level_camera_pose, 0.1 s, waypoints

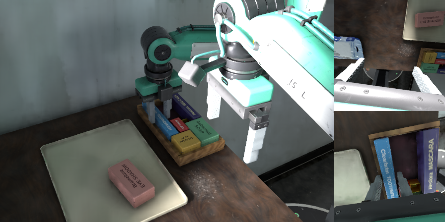R -19 572 738, 0 100 0, 88 0 48, 35. L 109 380 445, 0 100 0, -39 0 92, 110. Camera 620, 0 60 80, 100 0 0
R495643434500600500588500548035 L527595361500600500461500592110

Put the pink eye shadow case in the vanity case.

R495637433500600500588500548040
